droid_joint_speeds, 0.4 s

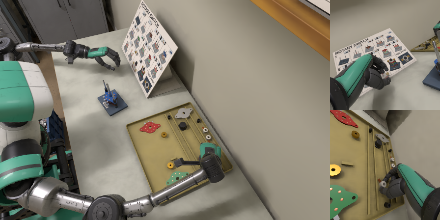R joints 119 48 -76 46 108 -79 -59, 727 -377 19, 9 -6 -99, 56 83 0, 6, tips 15 32 124, 15 63 125, 7 44 72, -10 40 64, -21 39 58. L joints 112 97 -79 134 74 -20 35, 569 224 78, 50 -43 -75, -75 22 -63, 20, tips 15 -30 124, 21 -64 125, 4 -65 125, -12 -65 122, -27 -67 109. Torso joints 52. Base. Camera 432 -577 806, 27 51 -82, 89 -45 2

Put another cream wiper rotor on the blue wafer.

[0.12, -0.08, 0.03, -0.14, -0.03, -0.14, -0.03, 1.00, 0.000, 0.000, 0.000, 0.001, -0.002, -0.001, 0.000, 0.000, -0.006, 0.000, 0.001, -0.008, -0.001, 0.000, -0.004, 0.00, 0.00, 0.00, 0.00, 0.00, 0.00, 0.00, 0.79, 0.000, 0.000, 0.000, 0.000, 0.000, 0.000, 0.000, 0.000, 0.000, 0.000, 0.000, 0.000, 0.000, 0.000, 0.000, 0.000, 0.000, 0.000, 0.000]
